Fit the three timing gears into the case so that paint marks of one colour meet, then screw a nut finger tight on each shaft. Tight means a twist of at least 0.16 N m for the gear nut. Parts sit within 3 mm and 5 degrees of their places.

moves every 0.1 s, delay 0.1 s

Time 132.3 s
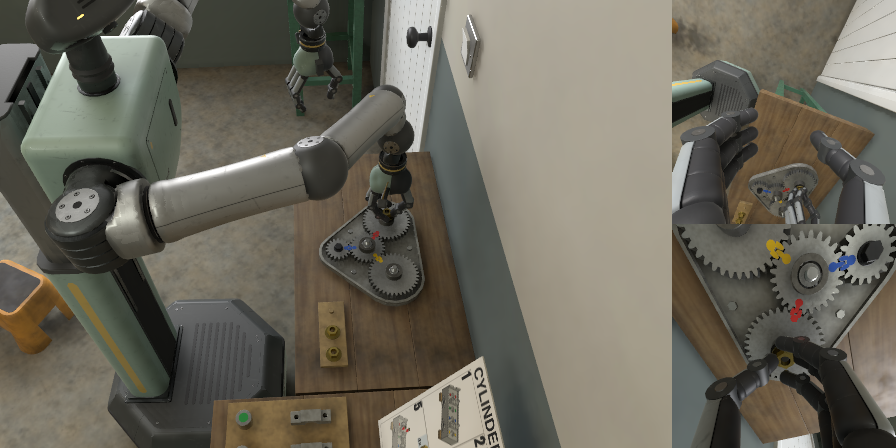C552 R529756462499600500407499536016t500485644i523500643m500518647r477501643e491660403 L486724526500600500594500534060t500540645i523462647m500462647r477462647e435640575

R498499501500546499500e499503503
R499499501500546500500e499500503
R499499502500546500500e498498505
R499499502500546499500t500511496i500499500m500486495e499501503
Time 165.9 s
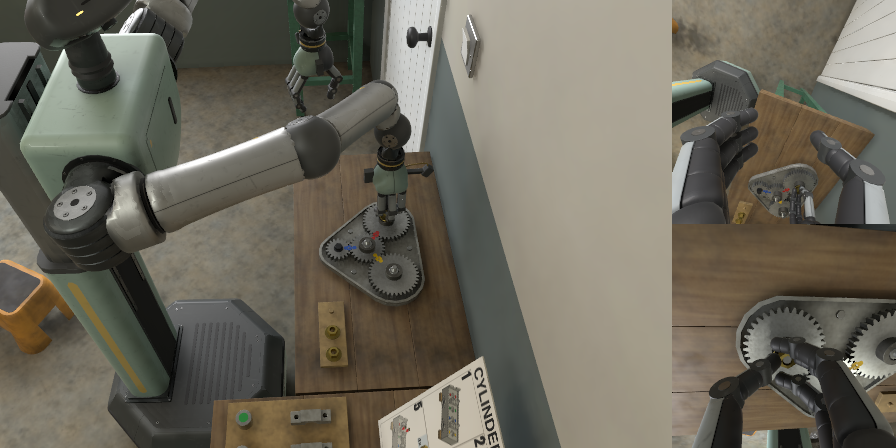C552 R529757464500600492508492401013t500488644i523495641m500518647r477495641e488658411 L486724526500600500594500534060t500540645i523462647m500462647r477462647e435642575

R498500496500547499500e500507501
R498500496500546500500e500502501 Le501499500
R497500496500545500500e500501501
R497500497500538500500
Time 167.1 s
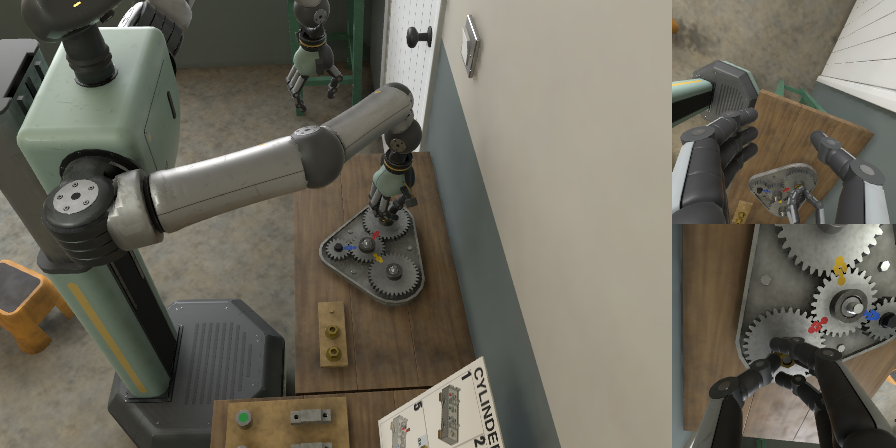C552 R530757463493600498405493470013t500488644i523494641m500518647r477495641e489662409 L486725526500600500594500534060t500540645i523462647m500462647r477462647e435642576

R496501499500544500500m500478491e503502492
R495501499501546500500
R495501500500546500500e503503490
R496501501500545500500 Le501498500
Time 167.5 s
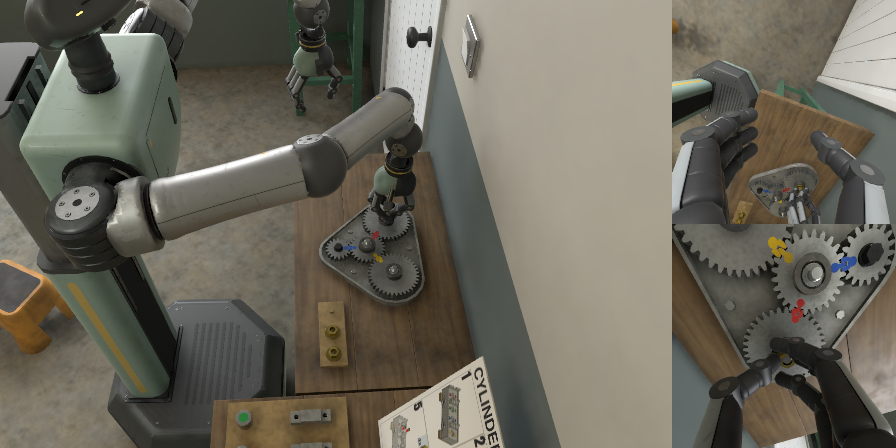C552 R530757462493600503407493535013t500488644i523494641m500518647r477495641e491662404 L486724526500600500594500534060t500540645i523462647m500462647r477462647e434643575

R496501502500546500500e503503492
R497501502501544500500
R497500502501537500500
R498500503500527500500e501502499
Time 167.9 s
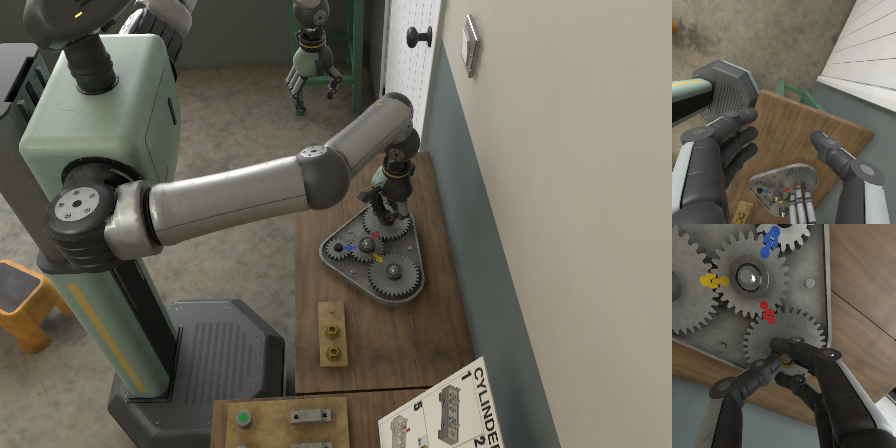C552 R529757461496600506447493585013t500488644i523494641m500518647r477495641e492664398 L486724526500600500594500534060t500540645i523462647m500462647r477462647e434642575

R498500503500516500500
hold
hold
hold
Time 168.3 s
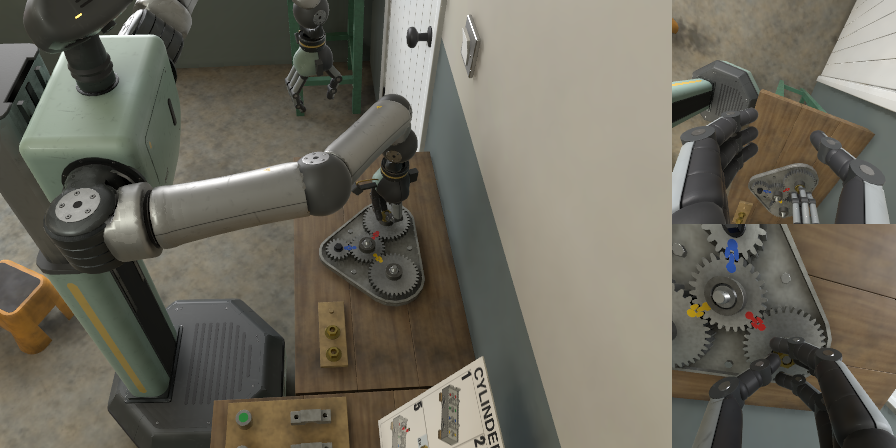C552 R529757461497600506465493593013t500487644i523494641m500518647r477495641e492664398 L486724526500600500594500534060t500540645i523462647m500462647r477462647e434642575

R498500503501510499500
R498500503500522499500e500502500
R499501503500533500500e500501501 Le501498499
R499501504501541500500e500501501
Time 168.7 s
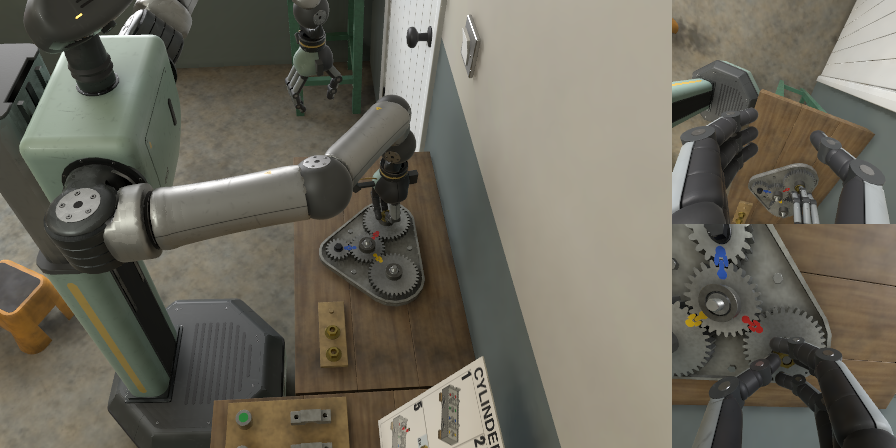C552 R529757461499600506486493599013t500487644i523494641m500518647r477495641e493664397 L486724526500600500594500534060t500540645i523462647m500462647r477462647e434642575

R500501504501545500500e500499501 Le501498499
R500501503501546499500e499499503
R500501503500547499500t500524487m500483494e499501504 Le500504499
R501501503500547500500e499500506
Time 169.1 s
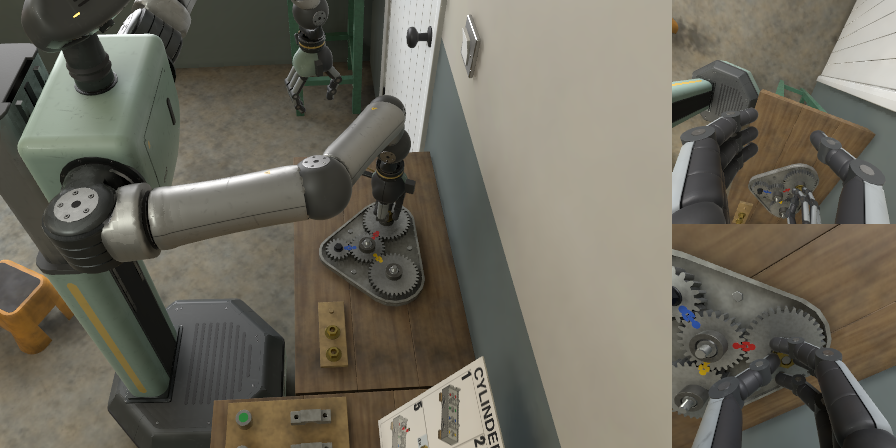C552 R528757461504600506550493586013t500487644i523494641m500518647r477495641e493663396 L486724526500600500594500534060t500540645i523462647m500462647r477462647e435641575

R501501502501546500500e498499507
R501501502500545500500
R502501502500538499500
R502501502500529499500e499505507
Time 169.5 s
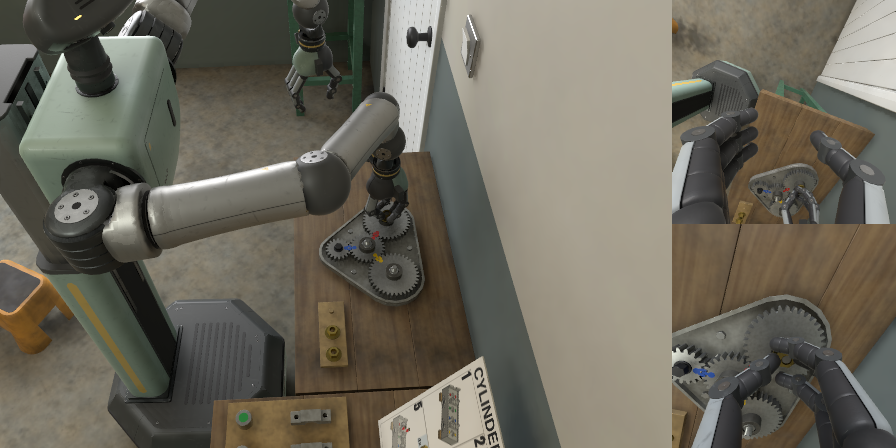C552 R528758462506600502592493538013t500487644i523494641m500518647r477495641e492664398 L486724526500600500594500534060t500540645i523462647m500462647r477462647e434642575

R503501501501517499500
hold
hold
R503501500500504500500
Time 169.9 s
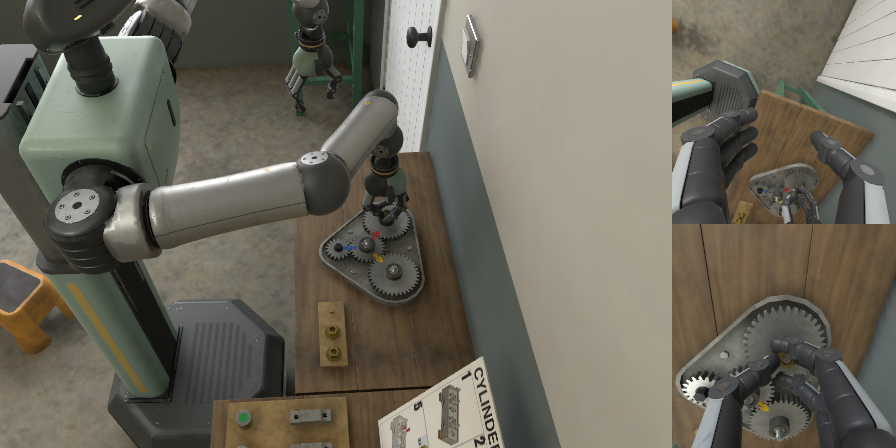C552 R528758462507600501598493520014t500487644i523494641m500519647r477495641e492664398 L486724526500600500594500534060t500540645i523462647m500462647r477462647e434642575

R503501500500507500500
R503501500500509500500
R503501500500508500500
R503501500500506499500
